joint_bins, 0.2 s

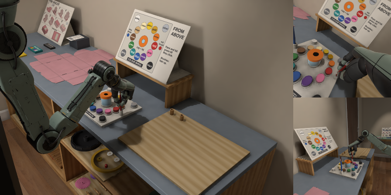R joints -47 4 125 9 -91 1, 363 386 92, -9 9 -99, 62 78 2, 0, tips 20 45 149, 31 68 150, 8 56 148, -14 51 68. Torso joints 560. Base. Camera 554 -799 831, -5 86 -51, 100 7 2

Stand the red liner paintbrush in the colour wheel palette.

128 128 128 128 128 128 0 128 127 128 128 129 128 128 129 128 128 128 128 128 128 128 128
